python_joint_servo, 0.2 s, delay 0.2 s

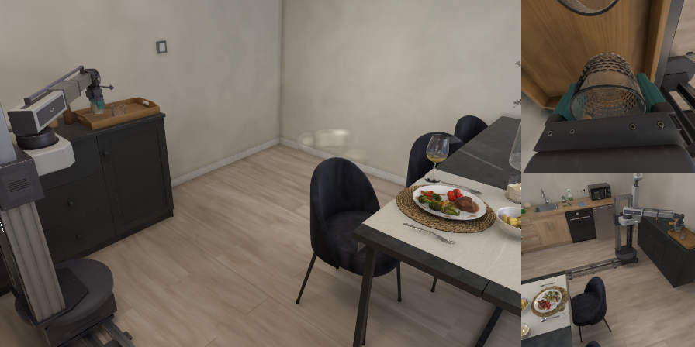R joints -48 192 194 0 -90 48, 575 585 110, 0 0 -100, 0 -100 0, 81. Torso joints 623. Base. Camera -405 -1707 786, 65 62 -44, 69 -72 0
arm.servo_j([-0.839, 0.192, 0.194, 0.000, -1.572, 0.840])
arm.gripper.move(0.081)
torso.move(0.623)
base.move(0.000, 0.000, 0.000)

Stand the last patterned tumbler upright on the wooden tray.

arm.gripper.move(0.072)
torso.move(0.575)
